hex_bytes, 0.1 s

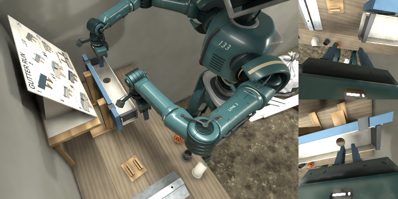R -246 763 794, -7 100 -4, -48 0 88, 20. L -23 755 496, 11 99 1, -39 3 92, 64. Base. Camera 1043, 0 80 59, 100 0 0

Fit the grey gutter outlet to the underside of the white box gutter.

800800800800800800D1B7547628CD82C7958776B4800800800
